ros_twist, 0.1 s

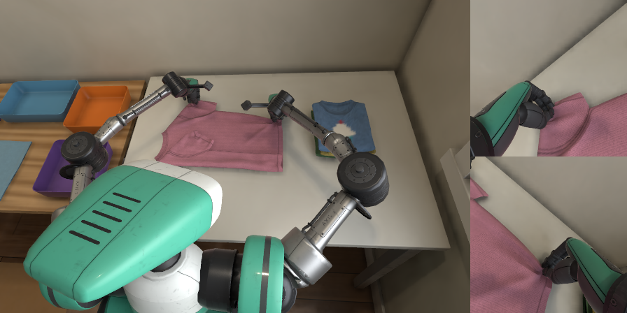R 706 -193 802, 4 0 -100, 100 7 4, 0, tips 13 40 125, 21 51 126, 4 52 127, -13 47 122, -27 49 109. L 768 109 804, 2 1 -100, -100 -6 -2, 0, tips 16 -46 121, 21 -59 126, 4 -53 123, -12 -51 121, -28 -52 109. Base. Camera -1 -221 1642, 53 15 -84, 13 -99 -9

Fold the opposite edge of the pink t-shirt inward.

right_twist: {linear: {x: -0.020, y: -0.006, z: 0.031}, angular: {x: 0.07, y: -0.25, z: 0.00}}
right_gripper: {position: 0.000}
right_thumb: {thumb_x: 0.000, thumb_y: 0.000, thumb_z: 0.000}
right_index: {index_x: 0.000, index_y: 0.000, index_z: 0.000}
right_middle: {middle_x: 0.000, middle_y: 0.000, middle_z: 0.000}
right_ring: {ring_x: 0.000, ring_y: 0.000, ring_z: 0.000}
right_little: {little_x: 0.000, little_y: 0.000, little_z: 0.000}
left_twist: {linear: {x: -0.040, y: 0.000, z: 0.076}, angular: {x: 0.06, y: -0.13, z: 0.01}}
left_gripper: {position: 0.000}
left_thumb: {thumb_x: 0.000, thumb_y: 0.000, thumb_z: 0.000}
left_index: {index_x: 0.000, index_y: 0.000, index_z: 0.000}
left_middle: {middle_x: 0.000, middle_y: 0.000, middle_z: 0.000}
left_ring: {ring_x: 0.000, ring_y: 0.000, ring_z: 0.000}
left_little: {little_x: 0.000, little_y: 0.000, little_z: 0.000}
cmd_vel: {linear: {x: 0.000, y: 0.000}, angular: {z: 0.00}}
